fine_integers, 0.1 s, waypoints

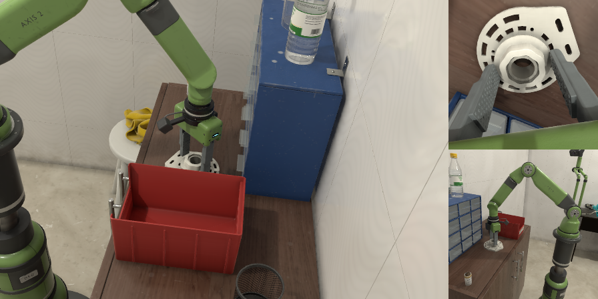R 433 105 33, 0 0 -100, -75 66 0, 62. Camera 495 -716 776, 0 76 -65, 99 8 10
43314,10491,3285,12863,-28643,48,6217

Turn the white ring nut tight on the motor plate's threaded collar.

43296,10446,3287,21767,-22648,45,6217
